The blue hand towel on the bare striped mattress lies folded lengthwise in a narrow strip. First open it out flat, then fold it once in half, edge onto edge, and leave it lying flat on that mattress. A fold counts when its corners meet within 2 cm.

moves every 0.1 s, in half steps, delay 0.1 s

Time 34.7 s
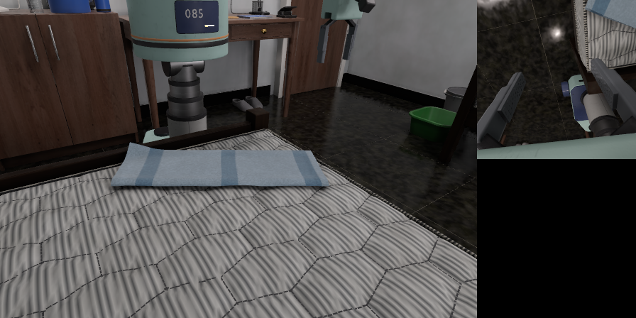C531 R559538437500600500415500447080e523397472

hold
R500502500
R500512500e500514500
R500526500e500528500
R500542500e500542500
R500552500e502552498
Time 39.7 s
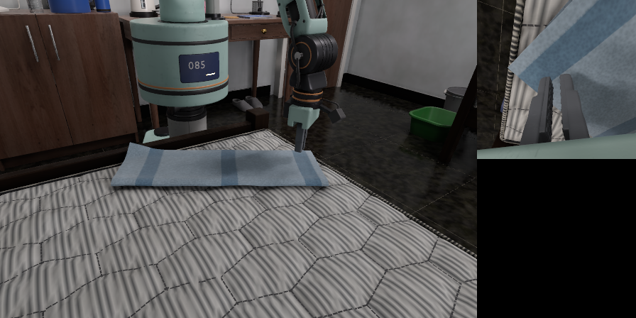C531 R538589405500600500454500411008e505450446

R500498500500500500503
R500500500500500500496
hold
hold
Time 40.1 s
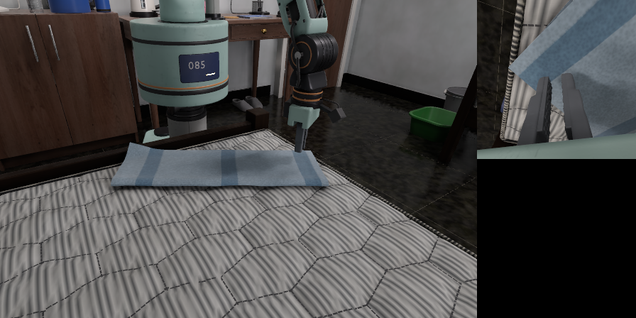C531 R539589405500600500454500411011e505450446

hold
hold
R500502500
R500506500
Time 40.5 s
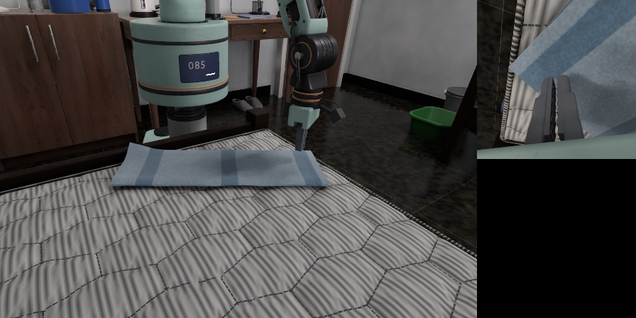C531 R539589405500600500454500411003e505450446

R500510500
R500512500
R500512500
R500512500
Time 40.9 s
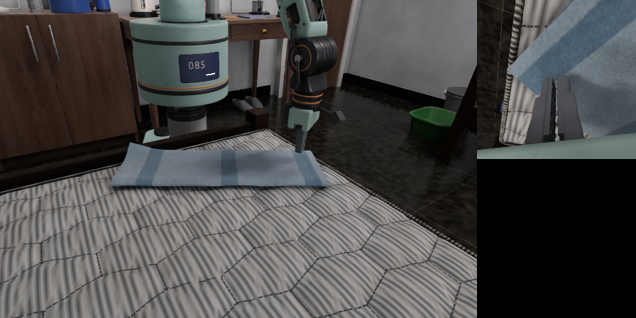C531 R539591405500600500454500411003e505452446

R500512500
R500512500
R500512500
R500512500
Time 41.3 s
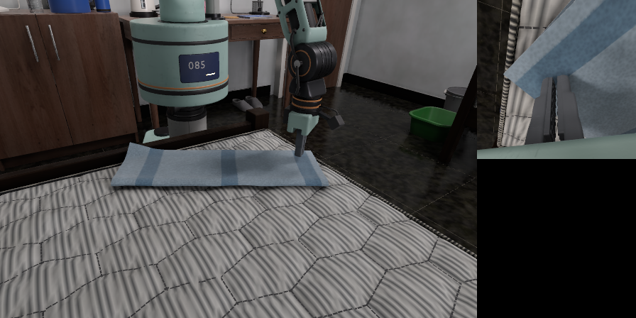C531 R539593405500600500454500411003e505454445

R498512500
R498512500
R498512500
R500512500
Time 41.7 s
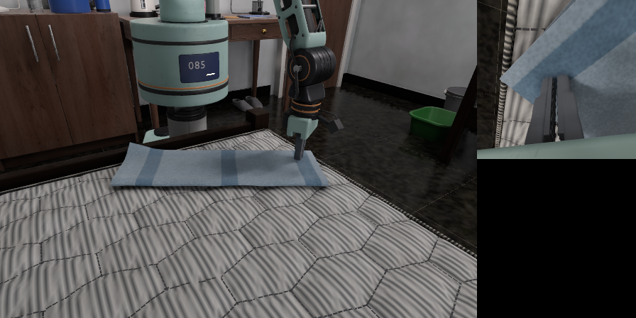C531 R539595405500600500454500411003e506456445

R500512500
R500500500
hold
hold
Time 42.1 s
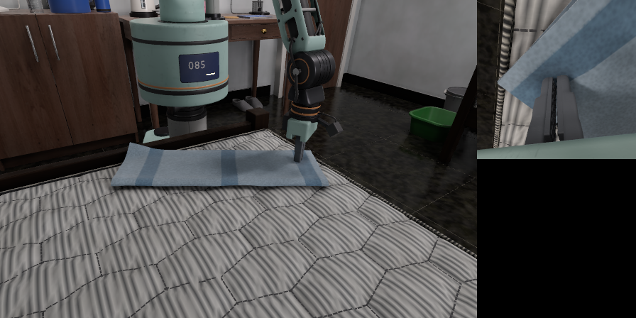C531 R539596405500600500454500411003e506457445

hold
hold
hold
R498500502
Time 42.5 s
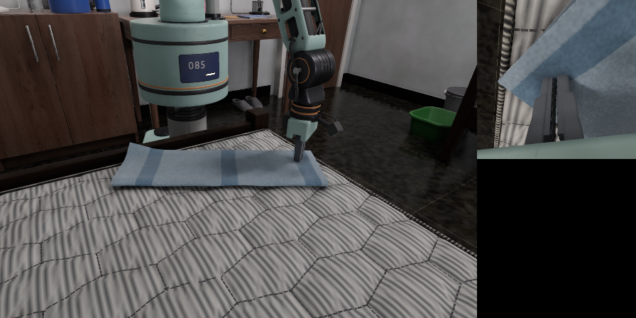C531 R539596405500600500454500411003e506456445

R492502512500496500500
R485502524500492500500
R475504536502484500500
R469502544502480500500
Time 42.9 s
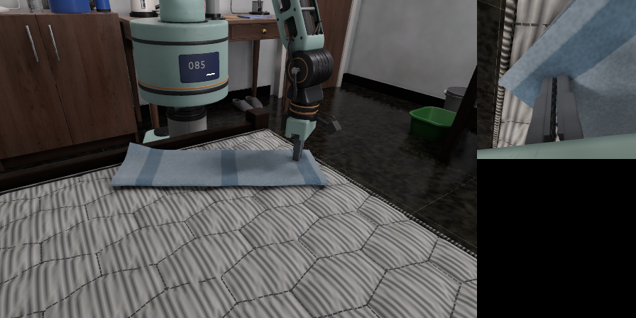C531 R537596407500600499456500410003e505454445

R466502549500476500500
R464502551500476500500
R466502551500476500500
R464502549502476502500
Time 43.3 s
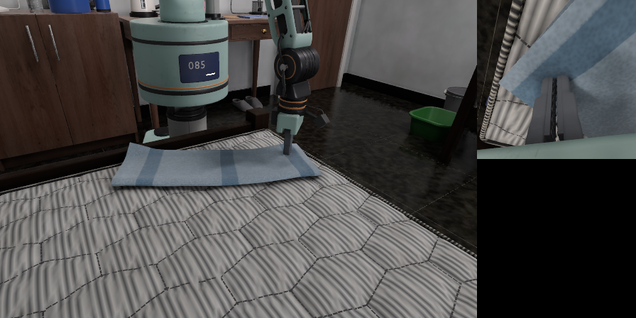C531 R532596414501600499468500405002e504451445

R466502549500476502500
R466502549500476502500
R466502551500476500500
R464502551502476500500
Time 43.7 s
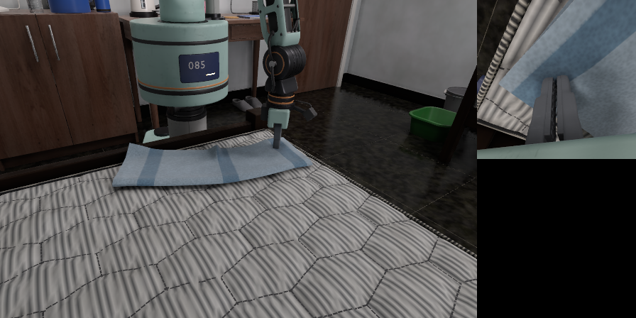C531 R526596424500600499484499401002e503446447

R467502546502478500500
R470502541502482502500
R479502527500488502500
R489502515
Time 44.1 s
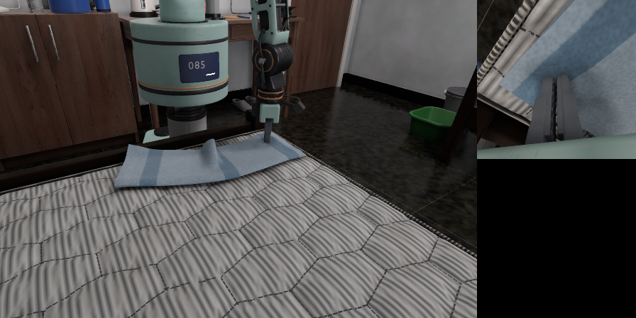C531 R520596431500600500497500400002e503444448

hold
hold
R498482502
R496462501
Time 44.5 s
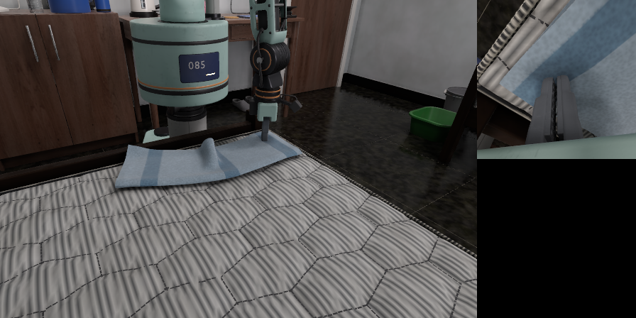C531 R519596432500600500499500400002e503443448

R485442495
R468434487
R447428473
R429426465
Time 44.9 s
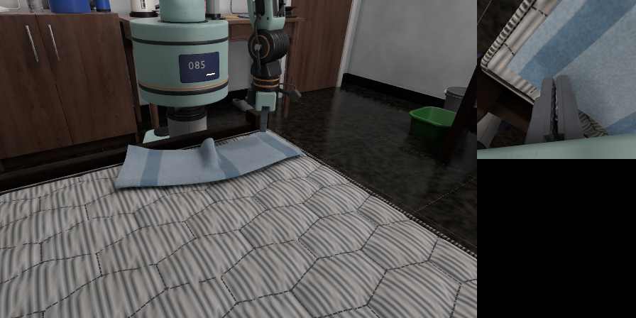C531 R516586431500600500498500400003e496433449

R412438456
R403454450
R396476447
R394490446
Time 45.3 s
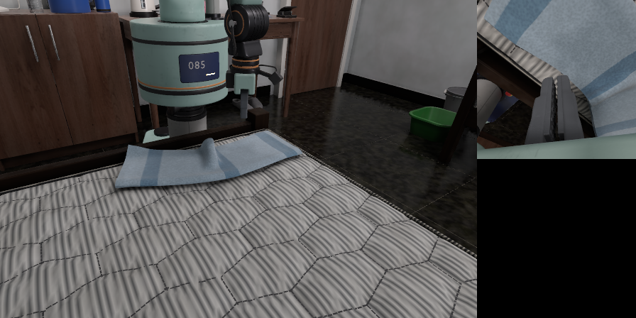C531 R500576422500600500499500400003e478426446

R391500444
R391504444
R392506446
R394510446
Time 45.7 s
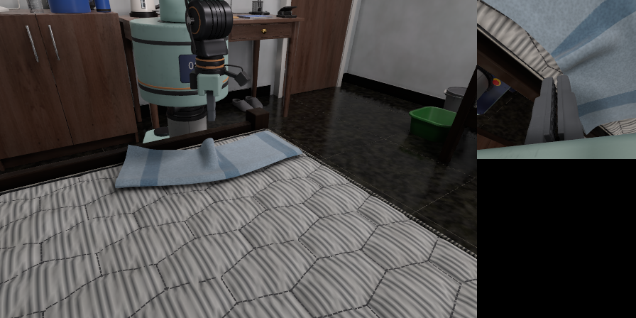C531 R480575412500600500499500400003e461427441

R396524447
R402540448
R410556454
R422562460
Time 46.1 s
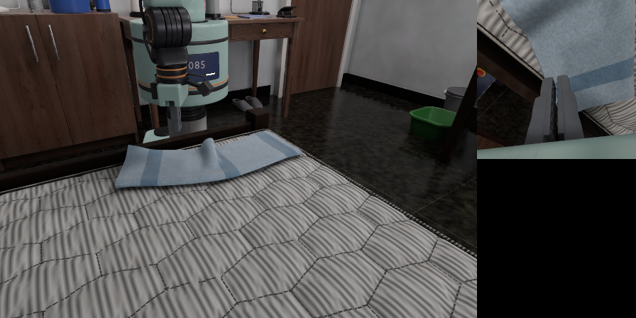C531 R462581403500600500499500400003e446435436

R440558470
R461548480
R479536490
R491532496
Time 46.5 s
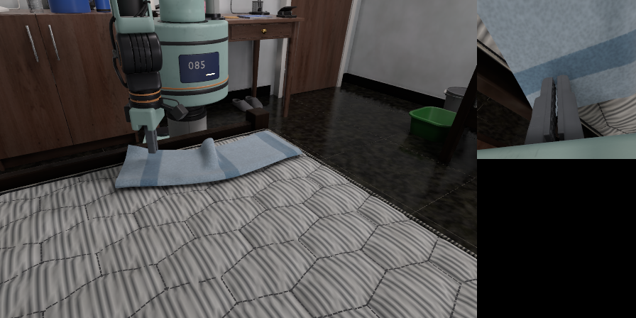C531 R452590398500600500499500400003e440443433

R495528497
R498526498500498500500
R497516486500492500500
R492508475500486500500
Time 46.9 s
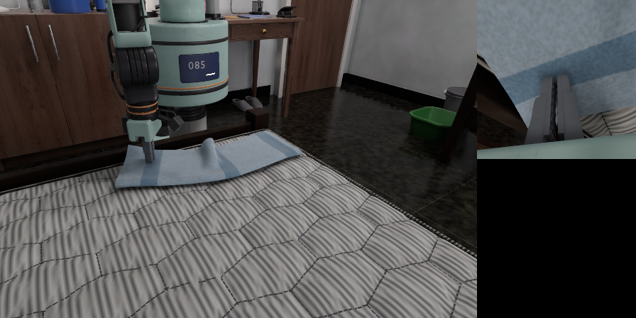C531 R450596397500600500499500400003e439449431

R488502464500478500500
R485502458500472500500
R482502455500470500500
R480502455500468500500
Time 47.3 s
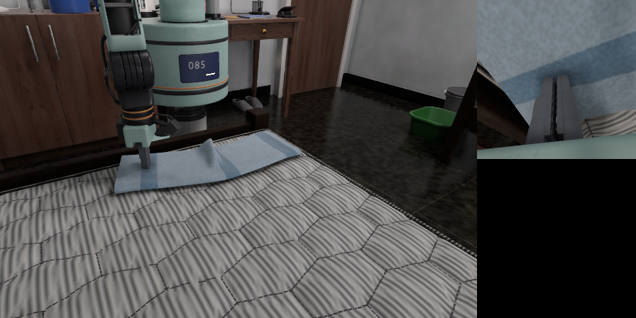C531 R449596391500600500514501401002e434452431

R478502458498468498500
R476502458498468498500
R475502460500470500500
R476502464500472500500
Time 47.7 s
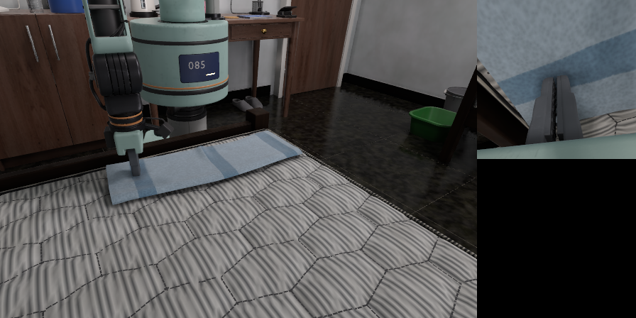C531 R445596383500600500533500406002e427457431

R483502477
hold
hold
R498502498
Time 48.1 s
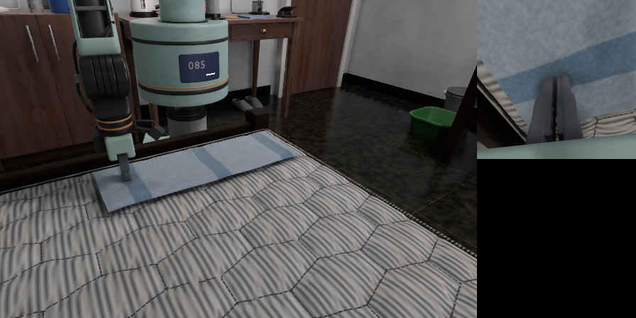C531 R443596380500600500542500409002e425459431

hold
R498498498
R498484498
R502464500500498500513
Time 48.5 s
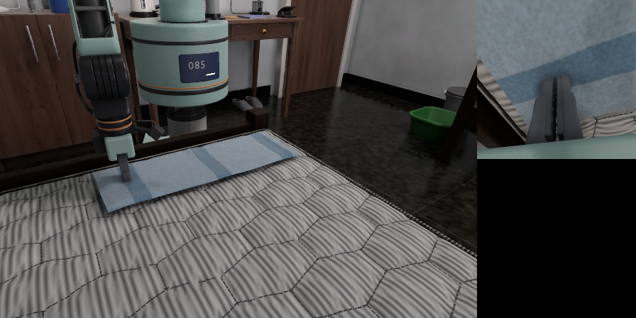C531 R442596379500600500542500409002e425458431

R512444508
R529430518500500500532
R546422531
R560422540500500500523
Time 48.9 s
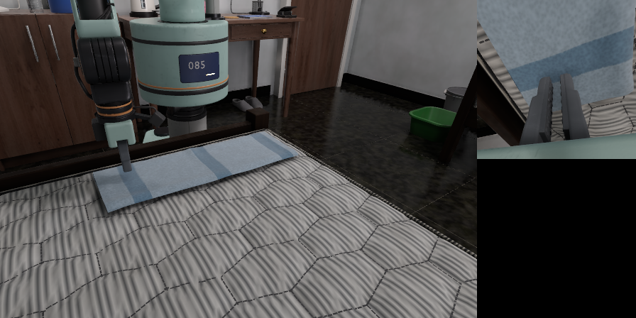C531 R445586381500600500543500410031e427447434

R573434551500496500500
R581450560500492500506
R588464566502490500500
R590472566502490500506
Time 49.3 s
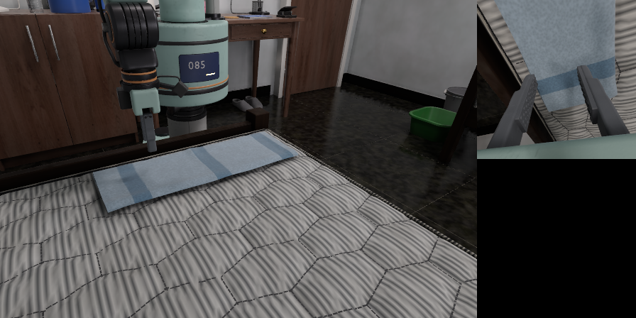C531 R459575391500600499545499411048e436434437

R588476564500490500500
R581478560500492500500
R564482549500494500500
R547486535502496500500
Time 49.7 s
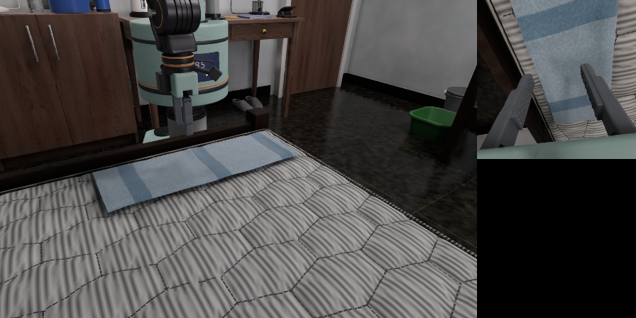C531 R475570402500600499550499414054e448427440

R525494519
R512496508500498500503
hold
hold
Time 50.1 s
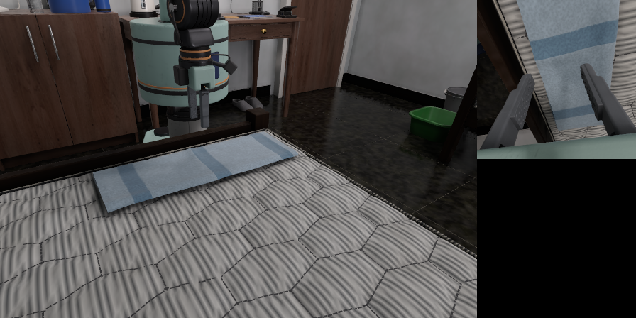C531 R479569405500600500552500414054e450426441

hold
hold
hold
R498518500500500500497
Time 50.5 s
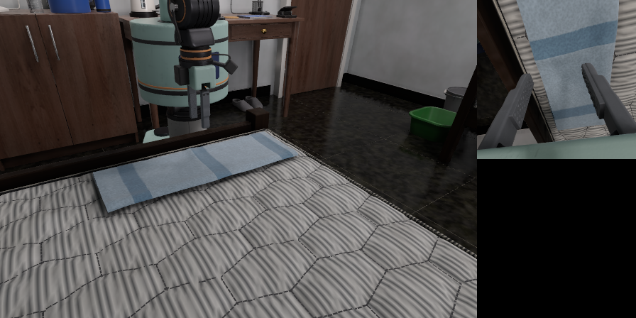C531 R479569405500600500552500415057e450426441

R496538501
R496562499500500500493
R496572499500500500490
R493576497
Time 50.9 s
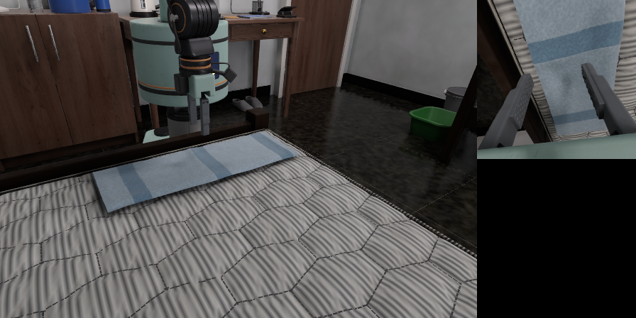C531 R479577405500600500552500414047e453433437

R493572497
R496558499
R498542498
R498530500
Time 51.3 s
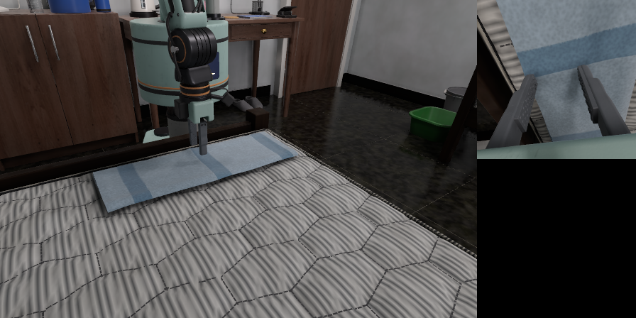C531 R478589405500600500552500414047e455442433

R500524500500500500492
R500518500
R500512500500500500490
hold
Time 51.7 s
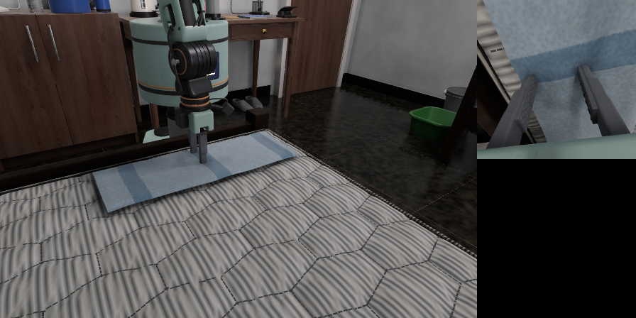C531 R477593405500600500552500414046e456445432

R500512502
hold
R500514502
R500516500
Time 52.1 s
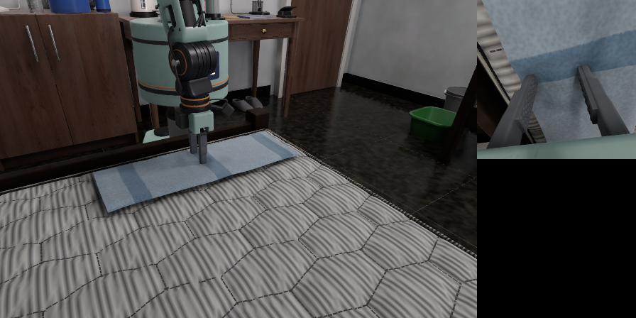C531 R477593405500600500552500414044e456445432

R500516500500500500490
R500514502500500500490
R500512502500500500490
R498514502500500500490
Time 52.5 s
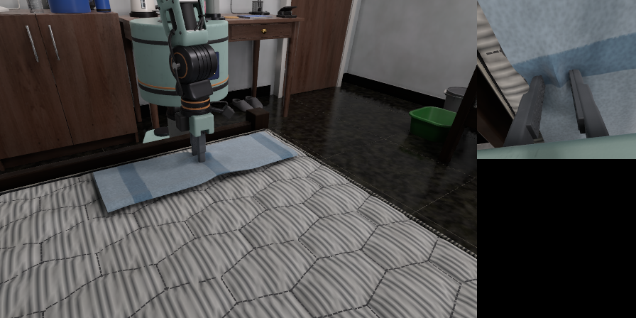C531 R478595405500600500552500415023e457446431

R498512500500500500490
R498510502500500500491
R500506502500500500495
R498504502
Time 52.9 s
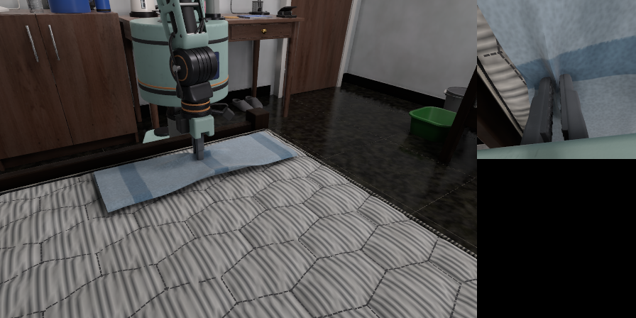C531 R478596405500600500552500415005e457447431

hold
hold
hold
R498498502502500500490
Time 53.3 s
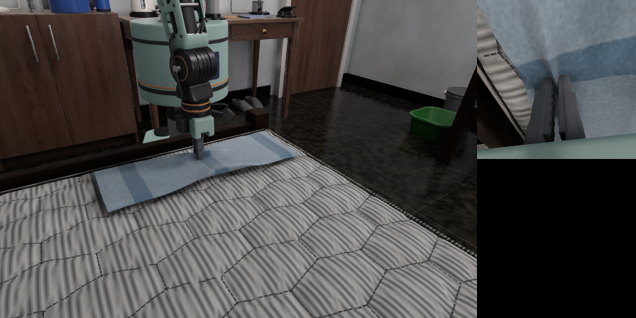C531 R478596405500600500552500415004e457447431

R500492502
R502476498
R503462493
R504454491
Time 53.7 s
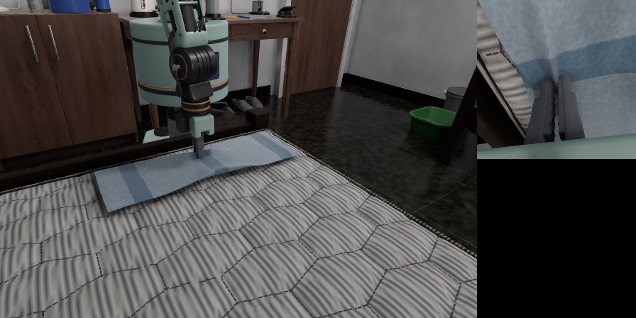C531 R478594405500600500552500415004e456445432

R505458493
R505472495
hold
R500496500
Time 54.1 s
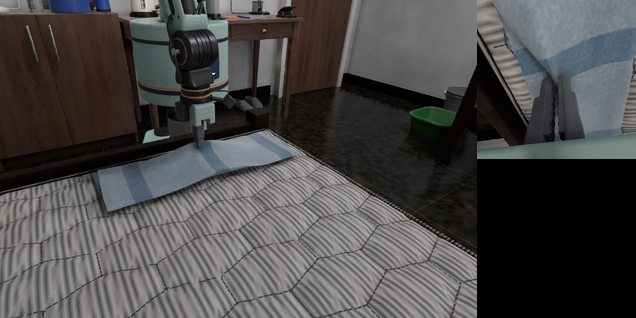C531 R479587403500600501552500415004e454441433

hold
hold
hold
R505480493
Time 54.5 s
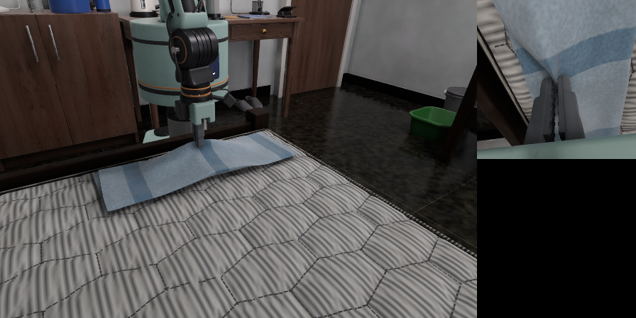C531 R479587403500600501552500415004e454441433

R513458483
R524436462
R535428445
R549432424
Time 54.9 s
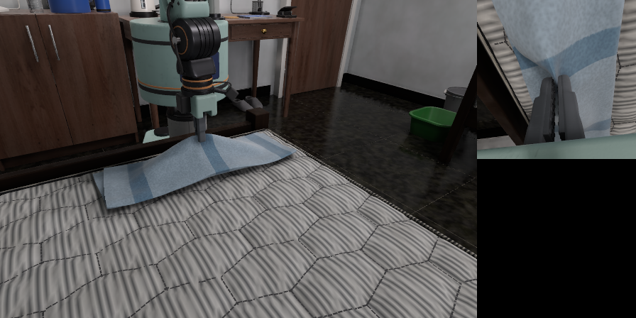C531 R481579399500600500552500415004e452436435

R556448412
R562476402
R564502400
R563530404
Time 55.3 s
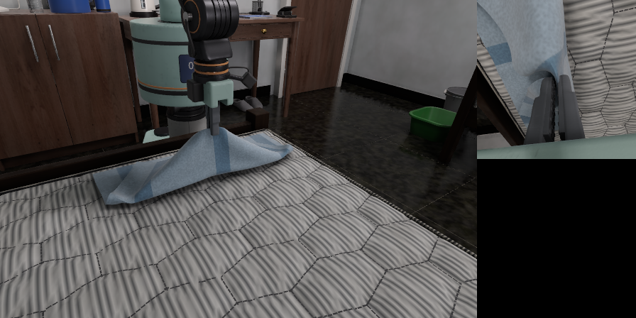C531 R492571383500600501552501415004e454443432

R556554412
R546572428
R533580446
R521572467
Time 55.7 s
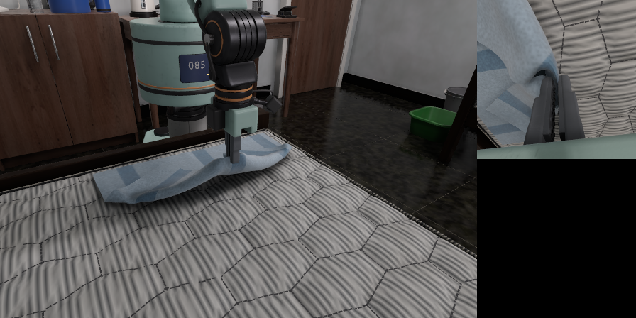C531 R501581367500600502552501415004e462463427

R512560479
R508550488
R505542493
R503528495
